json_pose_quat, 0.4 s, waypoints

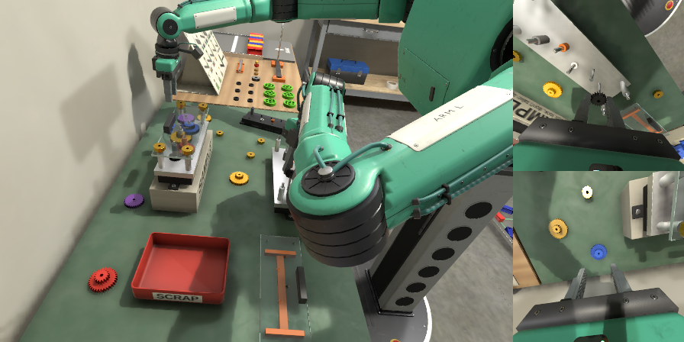R 767 -224 135, 1 0 -100, 0 100 0, 46. L 395 74 104, 17 12 -98, -56 83 1, 28. Base. Camera 519 657 552, -5 -79 -62, -99 -2 10
{"right": {"position": [0.767, -0.224, 0.135], "rotation": [0.003, -0.001, 1.000, 0.001], "gripper": 0.046}, "left": {"position": [0.395, 0.074, 0.104], "rotation": [0.098, -0.293, 0.950, 0.035], "gripper": 0.028}, "base": [0.000, 0.000, 0.000]}

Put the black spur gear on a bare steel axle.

{"right": {"rotation": [0.003, -0.001, 1.000, 0.000]}, "left": {"position": [0.396, 0.075, 0.099], "gripper": 0.018}}
